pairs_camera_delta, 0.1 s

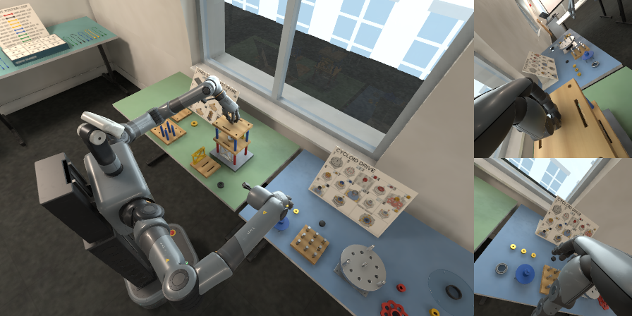R 150 205 1003, -3 63 78, 85 -39 35, 96, tips 17 -13 122, 29 106 123, 6 107 125, -18 107 121. L -31 -205 1333, 9 63 77, -85 -35 39, 0, tips 17 -39 122, 24 -48 121, 6 -62 125, -14 -43 57. Base. Camera 1207, 3 -63 -78

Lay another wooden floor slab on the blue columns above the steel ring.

R: position x=+0 y=+0 z=-1 | L: position x=-1 y=+2 z=+1 rotation rx=+0.0 ry=+0.0 rz=-0.2 thumb thumb_x=+4 thumb_y=-26 thumb_z=-12 index index_x=-1 index_y=+7 index_z=-3 middle middle_x=+0 middle_y=+22 middle_z=-13 ring ring_x=+0 ring_y=+0 ring_z=+0 | base forward=+0 left=+0 turn_left=+0.0
